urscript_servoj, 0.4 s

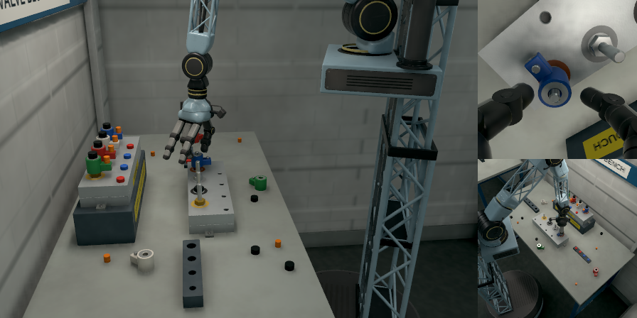R joints -14 48 1 124 11 7 -67, 558 141 133, 2 4 -100, 33 94 4, 51, tips 0 -38 175, 30 116 164, 0 36 178, -30 117 164. Torso joints 767. Base. Camera 123 1445 684, 20 -90 -39, -97 -22 1
servoj([-0.2476, 0.8372, 0.0119, 2.1576, 0.1963, 0.1219, -1.1745])
rq_move(170)
set_thumb([0.000, -0.038, 0.175])
set_index([0.030, 0.116, 0.164])
set_middle([0.000, 0.036, 0.178])
set_ring([-0.030, 0.117, 0.164])
set_torso([0.767])
set_base([0.000, 0.000, 0.0000])

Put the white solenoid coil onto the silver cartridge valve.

servoj([-0.4031, 0.7650, -0.0314, 2.1255, 0.2529, 0.2350, -1.1707])
rq_move(163)
set_thumb([0.000, -0.040, 0.175])
set_index([0.030, 0.125, 0.157])
set_middle([0.000, 0.038, 0.178])
set_ring([-0.030, 0.124, 0.157])
set_torso([0.766])
set_base([0.000, 0.000, -0.0004])
